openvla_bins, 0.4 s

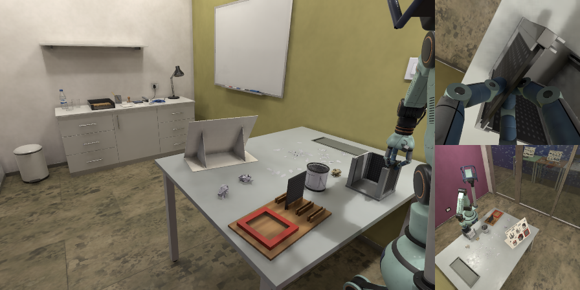R 751 91 1031, 0 93 37, -56 -30 77, 0, tips 0 -9 145, 4 4 146, -5 4 144. Base. Camera 594, 1 -93 -36

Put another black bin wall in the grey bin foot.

128 132 130 128 128 128 73 128 128 128 128 128 128 128 128 128 128 128 128
